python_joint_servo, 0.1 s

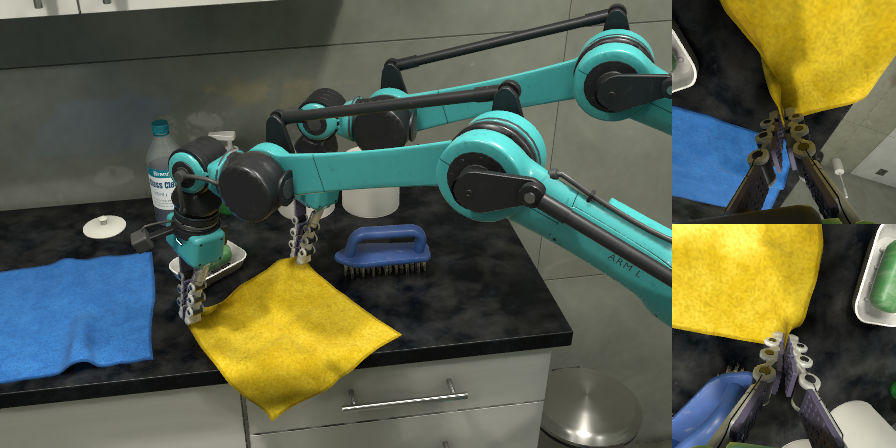R joints -19 67 109 3 80 -61, 766 90 53, 14 10 -98, 97 -19 12, 3. L joints 8 69 107 -4 81 -111, 805 310 52, 14 9 -99, -97 23 -12, 3. Torso joints 229. Camera -4 966 845, 52 -66 -54, -79 -61 -3
right.servo_j([-0.335, 1.174, 1.898, 0.047, 1.399, -1.057])
right.gripper.move(0.003)
left.servo_j([0.144, 1.197, 1.872, -0.074, 1.412, -1.939])
left.gripper.move(0.003)
torso.move(0.229)

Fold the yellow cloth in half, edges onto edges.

right.servo_j([-0.306, 1.200, 1.959, 0.083, 1.293, -1.094])
right.gripper.move(0.000)
left.servo_j([0.119, 1.230, 1.925, -0.123, 1.306, -1.906])
left.gripper.move(0.005)
